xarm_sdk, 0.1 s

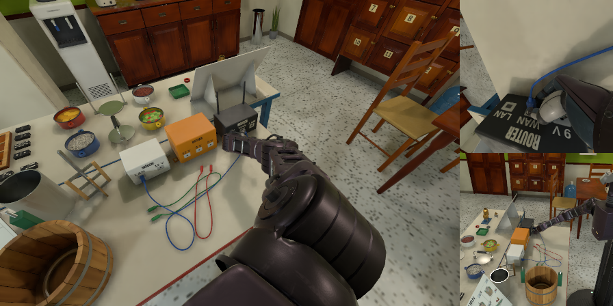R 443 -613 39, 39 -92 -7, -6 5 -100, 1, tips 15 29 104, 14 48 106, 6 38 52, -9 36 47, -18 35 43. Base. Head -52 51. Camera 94 -63 687, 39 -50 -78, -79 -61 0
arm.set_servo_cartesian([443.2, -612.8, 38.9, -93.9, -2.1, -156.5])
arm.set_gripper_position(16)
arm.move_thumb(15.2, 28.7, 103.7)
arm.move_index(13.7, 48.0, 105.5)
arm.move_middle(5.8, 37.7, 52.4)
arm.move_ring(-8.9, 35.9, 46.7)
arm.move_little(-18.3, 34.7, 43.0)
base.move(0.0, 0.0, 0.0)
head.move(-52.3, 50.8)

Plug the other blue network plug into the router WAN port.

arm.set_servo_cartesian([451.2, -616.2, 39.4, -93.9, -2.0, -156.2])
arm.set_gripper_position(4)
arm.move_thumb(15.1, 49.4, 94.9)
arm.move_index(17.8, 24.9, 94.5)
arm.move_middle(5.8, 37.7, 52.3)
arm.move_ring(-9.1, 36.1, 46.3)
arm.move_little(-18.0, 34.7, 43.0)
head.move(-52.2, 50.8)
